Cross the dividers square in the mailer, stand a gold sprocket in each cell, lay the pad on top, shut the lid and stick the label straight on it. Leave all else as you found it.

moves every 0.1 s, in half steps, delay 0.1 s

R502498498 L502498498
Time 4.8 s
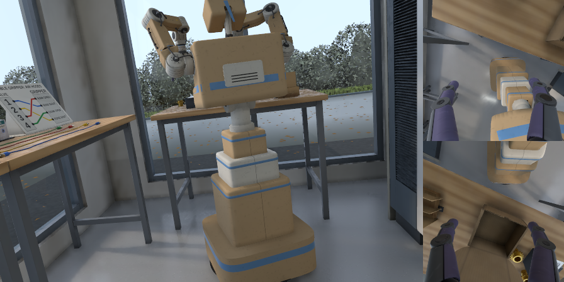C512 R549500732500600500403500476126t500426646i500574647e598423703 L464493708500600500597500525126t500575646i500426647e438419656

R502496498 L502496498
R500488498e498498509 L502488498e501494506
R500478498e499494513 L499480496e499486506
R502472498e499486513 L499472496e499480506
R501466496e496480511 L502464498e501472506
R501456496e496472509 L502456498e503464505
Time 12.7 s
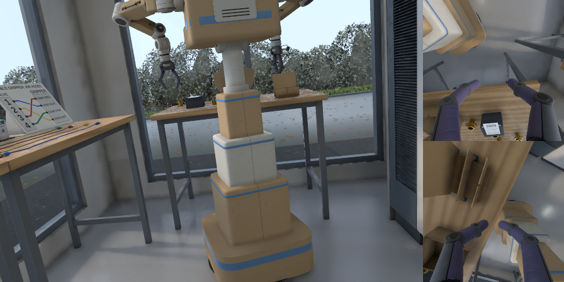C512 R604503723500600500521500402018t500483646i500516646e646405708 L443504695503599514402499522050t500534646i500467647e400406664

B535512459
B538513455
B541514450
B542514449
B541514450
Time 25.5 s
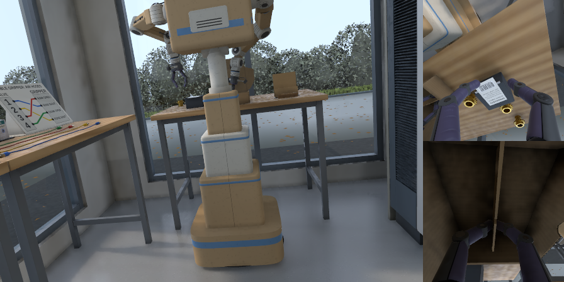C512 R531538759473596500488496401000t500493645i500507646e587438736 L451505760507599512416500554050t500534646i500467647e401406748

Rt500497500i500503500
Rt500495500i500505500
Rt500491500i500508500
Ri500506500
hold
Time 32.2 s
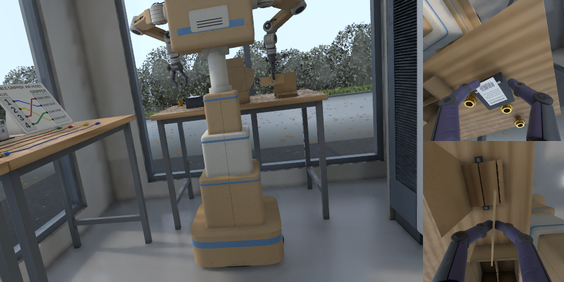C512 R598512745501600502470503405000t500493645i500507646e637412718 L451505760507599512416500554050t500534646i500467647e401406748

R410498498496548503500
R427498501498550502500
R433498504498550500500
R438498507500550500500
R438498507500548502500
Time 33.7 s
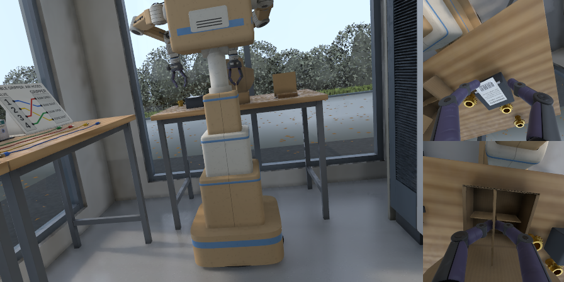C512 R539514753498600500400498508000t500493645i500507646e588421741 L451504760507599512416500554050t500534646i500467647e401406748

R492530502
R500512498500502502500
hold
R502498498
hold
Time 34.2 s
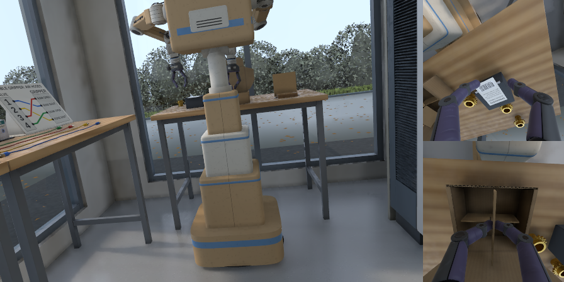C512 R537519754497600500401497513000t500493645i500507646e584424741 L451505760507599512416500554050t500534646i500467647e401406748

hold
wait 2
R504498497
R505498497
hold
hold
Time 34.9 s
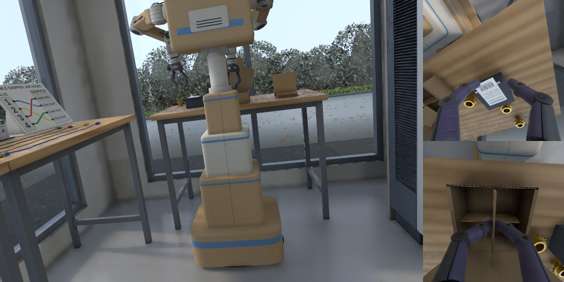C512 R537519754497600500401497513000t500493645i500507646e584424741 L451505760507599512416500554050t500534646i500467647e401406748

hold
R508504498502500500500
R512512500504500497500
R510524500
R504534497
R502540498
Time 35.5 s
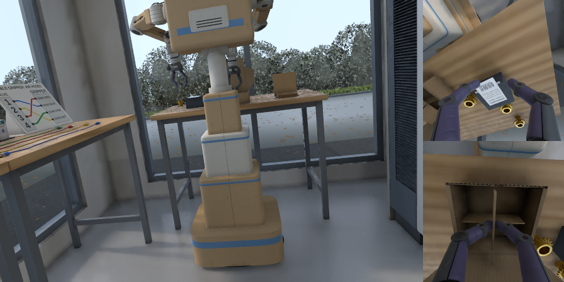C512 R539524754498600502401498513000t500493645i500507646e584426740 L451505760507599512416500554050t500534646i500467647e401406748

R502544498
R502540498
R502532498
R502516498
hold
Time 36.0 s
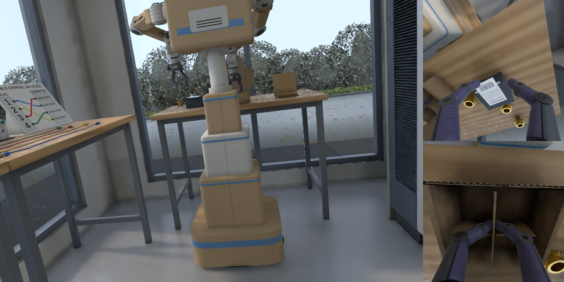C512 R539534754499600501401498513000t500493645i500507646e581433738 L451505760507599512416500554050t500534646i500467647e401406748

hold
Rt500506497i500489495 L536504517503522495500
Rt500502499i500496498 L569510537505542493500
Rt500499500i500501500 L585514546504550491500
Rt500497500i500503500 L585512548506550491500
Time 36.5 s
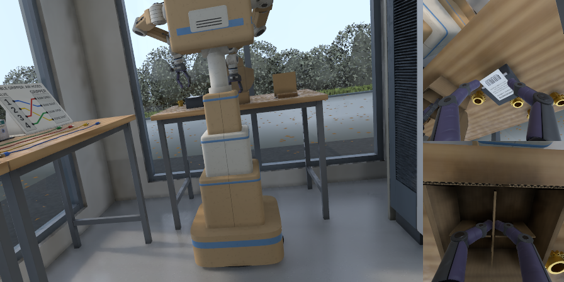C512 R538534754498600502401498513000t500492645i500508646e581433738 L460506766513598512428501569050t500534646i500467647e405407750

Rt500495500i500505500 L583512546506550491500
R501490496t500489500i500511500 L583512546506552489500
R501460496t500492501i500509501 L585514544506552489500e564512524
R507426494 L583514544508550490500
R528408486502496502500e546440517 L585522546508548490500
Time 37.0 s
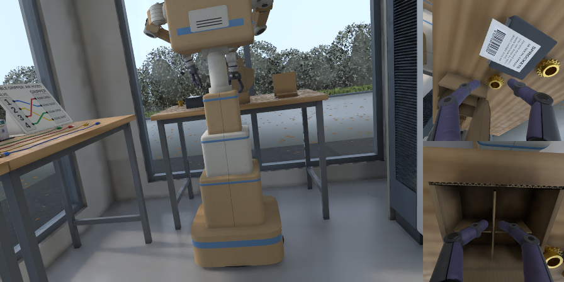C512 R539529754498600502401498513020t500481646i500518646e582431738 L483511779526596506468503595050t500534646i500467647e420411757

R552410475502490500500 L580534541506542491500
R580432463504482499500 L562552524505528495500
R603456454506476499500 L543562510504512497500
R612468448506474499500 L522544499
R613470446506474499500 L507518496502500500500
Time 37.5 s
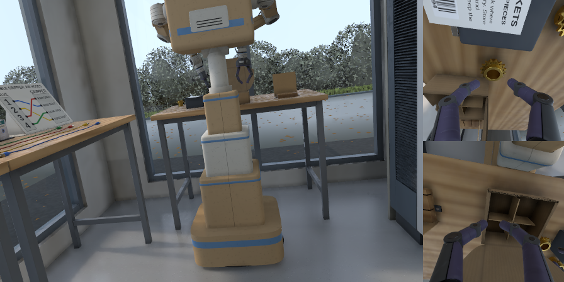C512 R558511747497600507400498498021t500481646i500519647e603418739 L499524786532595501495501600050t500534646i500467647e440421760

R610470449506474499500e611472442
R612470448505474497500e612466430 L498498498
R606472451504476497500
R599474453504478499500
R561482469504484499500
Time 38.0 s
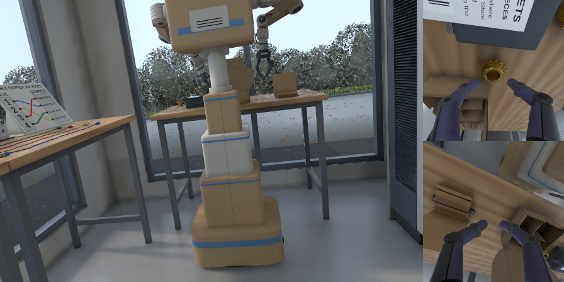C512 R587504734496599512403499475021t500481646i500519647e634411721 L500525786532595502495500600050t500534646i500467647e441423760

R524492487
hold
hold
hold
hold
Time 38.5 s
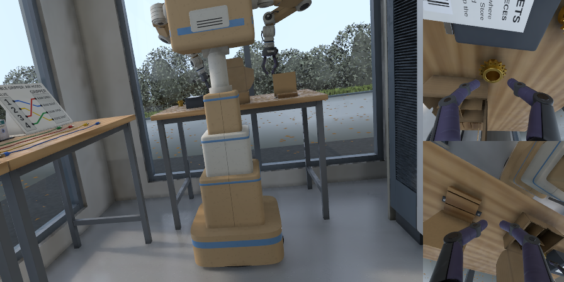C512 R593503731496599513405500470021t500481646i500519647e642409711 L500525786532595502495500600050t500534646i500467647e441423760

hold
hold
R496496499
R494496499
R493498497
R495498497
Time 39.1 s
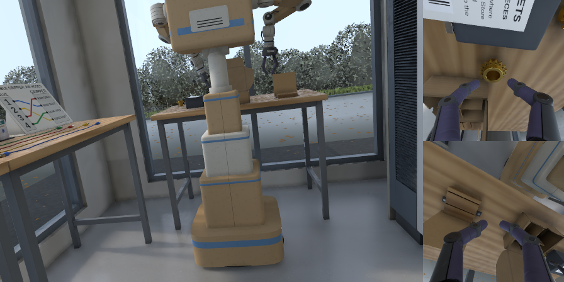C512 R593502731496599513405500470021t500481646i500519647e642409712 L500525786532595502495500600050t500534646i500467647e441423760

hold
hold
L502514498
L507530496
L509538496
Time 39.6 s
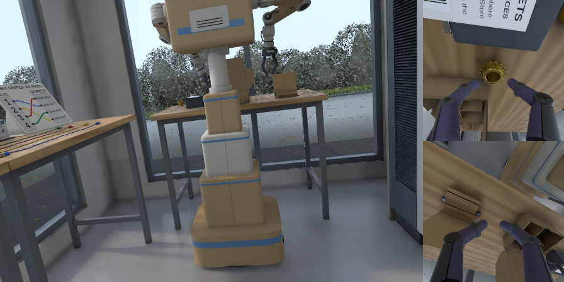C512 R592503731496599513405500470021t500481646i500519647e642410712 L500527786532595502495500600050t500534646i500467647e442424759

L508534498
L504520497
hold
hold
hold
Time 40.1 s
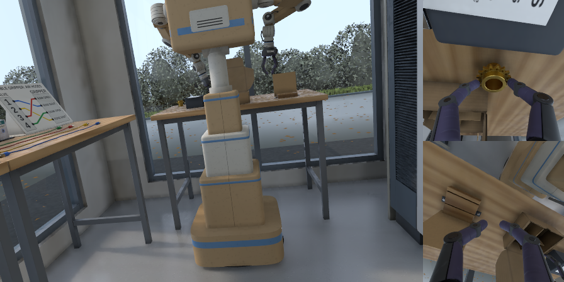C512 R592503731496599513405500470021t500481646i500519647e642410712 L502533786532595502495500600051t500534646i500467647e446430758

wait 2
Lt500495500i500505499
hold
Lt500495500i500501500
Li500506499
Lt500489497i500518496
Lt500482494i500528491
Lt500479493i500531489
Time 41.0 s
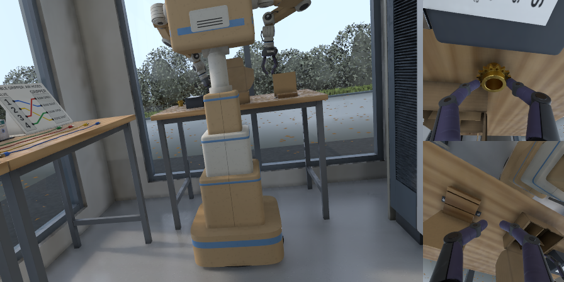C512 R592503731496599513405500470021t500481646i500519647e642410712 L502533786532595502495500600046t500530646i500468647e446430758

L498496498i500532489
L496492499
L495488497
L489470498
L479440498
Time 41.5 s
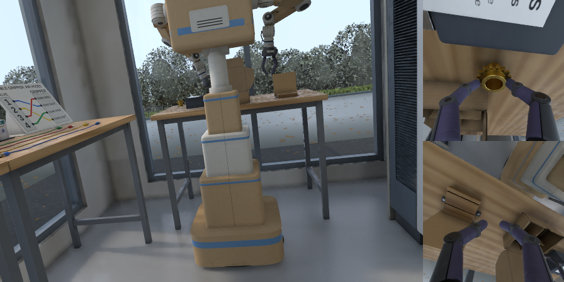C512 R592503731496599513405500470021t500481646i500519647e642410712 L502532786532595502495500600045t500529645i500468647e446429758

L471414490500498500500e450436514
L466400474500494498500e439424511
L476418444498484498500e439442500
L497454409498470500500
L529488404498460500500
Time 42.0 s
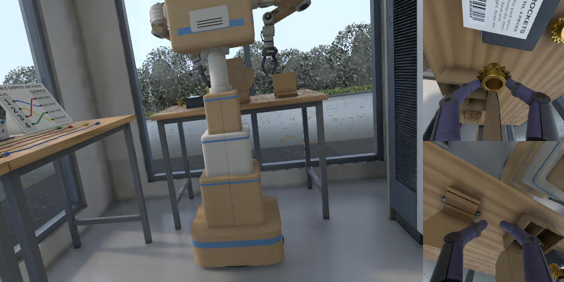C512 R592503731496599513405500470021t500481646i500519647e642410712 L496512778532595505485499599045t500529645i500468647e431414760

L567498431498456500500
L597502466498458500500
L615506495500460500500t500489498i500513496
L608510508500464500500t500511506i500485509
L558508504500480500500t500507506i500489509
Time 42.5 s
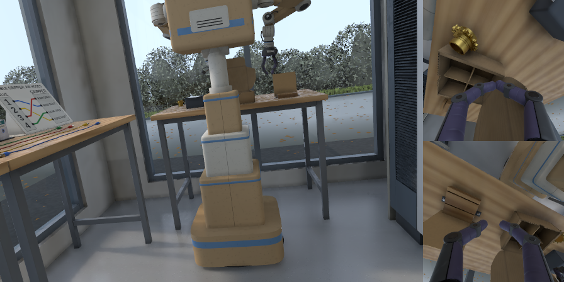C512 R592503731496599513405500470021t500481646i500519647e642410712 L518513767528595516449500586000t500510641i500497638e448419760

L516502499t500503504i500493507
hold
Lt500495500i500504500
Lt500495500i500506500
Lt500495500
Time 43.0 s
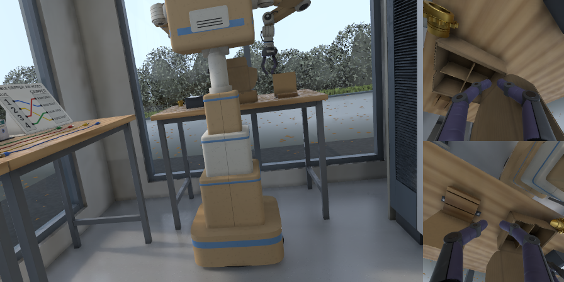C512 R592502731496599513405500470021t500481646i500519647e642410712 L523514768527595518444500583007t500513646i500489647e456422759

Lt500495500i500505500
Lt500495500i500504500
Lt500495500
Lt500493497i500511495
Lt500491496i500515493
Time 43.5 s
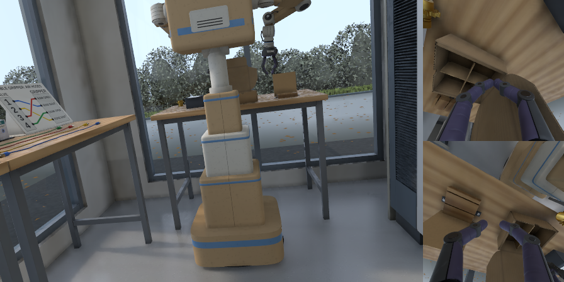C512 R592503731496599513405500470021t500481646i500519647e642410712 L523514768527595518444500583000t500507647i500493648e456422759

Lt500497498i500507497
hold
hold
Lt500497498i500506497
Li500505497
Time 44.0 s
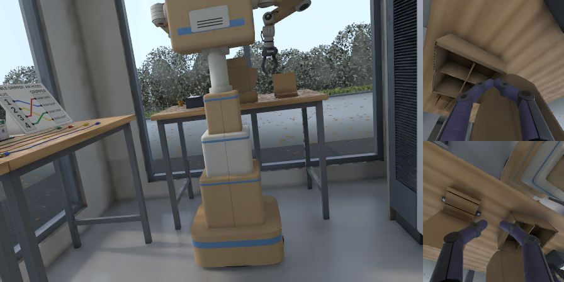C512 R592503731496599513405500470021t500481646i500519647e642410712 L523514768527595518444500583000t500507646i500495647e456422759

hold
Lt500497499i500505498
hold
Li500505498
hold
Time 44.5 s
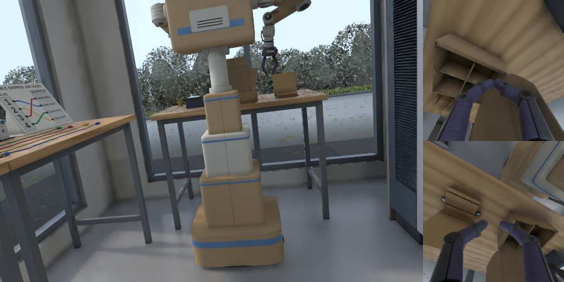C512 R592503731496599513405500470021t500481646i500519647e642410712 L523514768527595518444500583000t500508646i500495647e456422759

hold
hold
Lt500498499
hold
Li500504498
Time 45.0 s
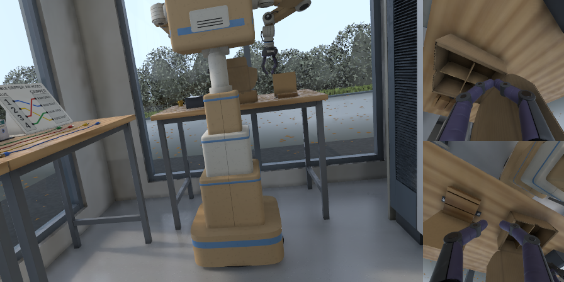C512 R592503731496599513405500470021t500481646i500519647e642410712 L523514768527595518444500583000t500508646i500495647e456422759

hold
hold
hold
hold
hold
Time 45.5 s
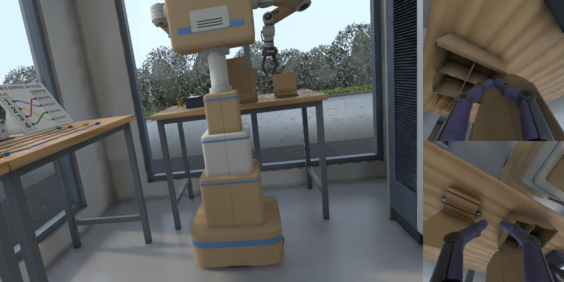C512 R592503731496599513405500470021t500481646i500519647e642410712 L523514768527595518444500583000t500508646i500495647e456422759

hold
hold
hold
hold
hold
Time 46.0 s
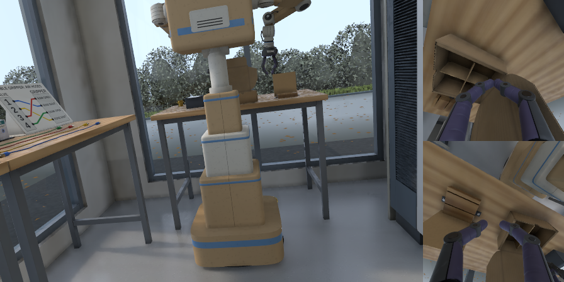C512 R592503731496599513405500470021t500481646i500519647e642410712 L523514768527595518444500583000t500508646i500495647e456422759

hold
hold
hold
hold
hold
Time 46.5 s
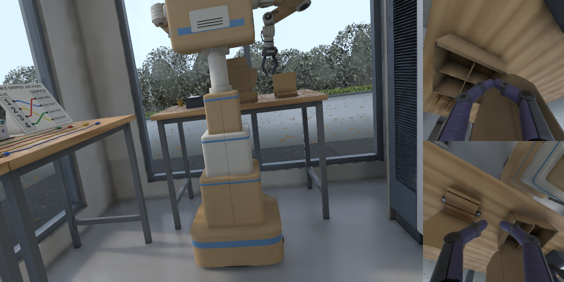C512 R592503731496599513405500470021t500481646i500519647e642410712 L523514768527595518444500583000t500508646i500495647e456422759

hold
hold
hold
hold
Lt500498498
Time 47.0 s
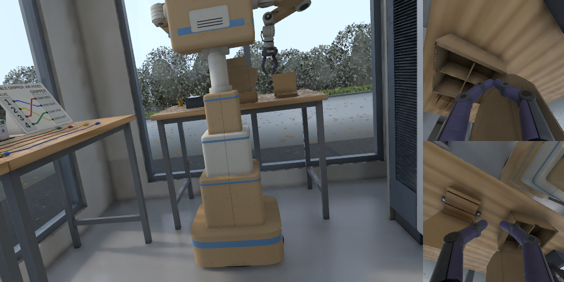C512 R592503731496599513405500470021t500481646i500519647e642410712 L523514768527595518444500583000t500508646i500495647e456422759

hold
Li500503498
Lt500498499
hold
hold
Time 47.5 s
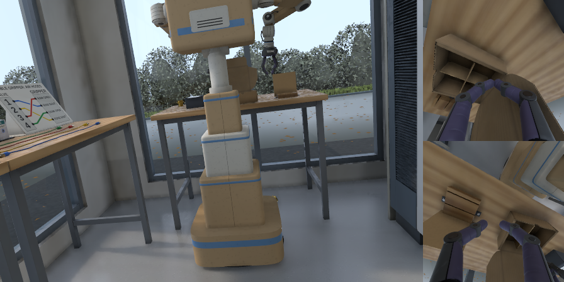C512 R592503731496599513405500470021t500481646i500519647e642410712 L523514768527595518444500583000t500508645i500495646e456422759

hold
hold
hold
hold
hold
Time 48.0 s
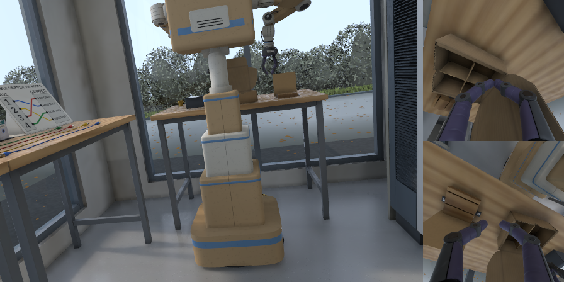C512 R592503731496599513405500470021t500481646i500519647e642410712 L523514768527595518444500583000t500508645i500495646e456422759

hold
hold
hold
hold
hold
